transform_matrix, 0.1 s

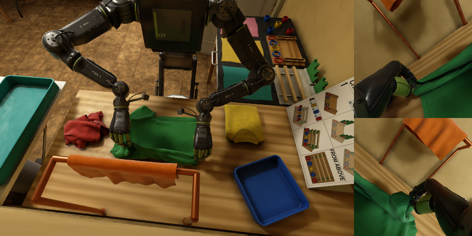R 556 -145 109, 43 6 -90, 89 13 43, 0, tips 14 47 121, 25 54 125, 3 58 125, -13 50 122, -28 52 109. L 567 155 56, 40 0 -92, -92 0 -40, 0, tips 15 -44 122, 19 -58 125, 4 -54 123, -13 -52 122, -27 -54 109. Base. Camera 837 92 812, -51 -5 -86, -10 100 0
right matrix: -0.142 0.893 0.427 0.556 0.990 0.130 0.059 -0.145 -0.003 0.431 -0.902 0.109; gripper: 0.000; thumb: 0.014 0.047 0.121; index: 0.025 0.054 0.125; middle: 0.003 0.058 0.125; ring: -0.013 0.050 0.122; little: -0.028 0.052 0.109
left matrix: -0.001 -0.915 0.403 0.567 -1.000 0.001 0.002 0.155 -0.002 -0.403 -0.915 0.056; gripper: 0.000; thumb: 0.015 -0.044 0.122; index: 0.019 -0.058 0.125; middle: 0.004 -0.054 0.123; ring: -0.013 -0.052 0.122; little: -0.027 -0.054 0.109
base: 0.000 0.000 0.000

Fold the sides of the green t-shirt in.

right matrix: -0.150 0.906 0.396 0.581 0.989 0.138 0.059 -0.144 -0.001 0.401 -0.916 0.116; thumb: 0.019 0.068 0.111; index: 0.020 0.039 0.118; middle: 0.005 0.049 0.122; ring: -0.013 0.051 0.122; little: -0.028 0.053 0.109
left matrix: -0.001 -0.929 0.371 0.576 -1.000 0.001 0.001 0.155 -0.002 -0.371 -0.929 0.058; thumb: 0.019 -0.066 0.110; index: 0.020 -0.041 0.118; middle: 0.004 -0.050 0.121; little: -0.028 -0.054 0.109
